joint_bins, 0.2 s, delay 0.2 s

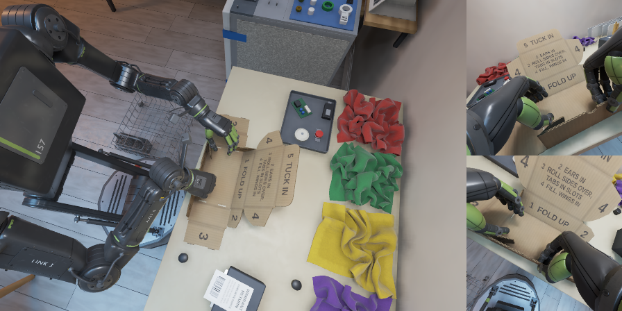R joints 35 16 -50 106 28 -96 68, 421 -2 848, -30 27 -92, 94 -9 -33, 0, tips 13 33 123, 20 44 122, 5 46 122, -13 47 122, -28 49 109. L joints 7 20 -16 113 31 -57 18, 479 103 858, 16 -43 -89, -95 17 -25, 38, tips 14 -21 124, 22 -74 126, 4 -74 126, -13 -75 122, -28 -77 109. Torso joints 443. Base. Camera 565 -213 1615, -6 37 -93, 99 12 -1

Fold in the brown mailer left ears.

128 128 128 128 128 128 128 0 128 128 128 128 128 128 128 128 128 128 128 128 128 128 128 156 136 118 128 134 101 117 104 128 128 128 128 128 128 128 128 128 128 128 128 128 128 128 128 128 128 128
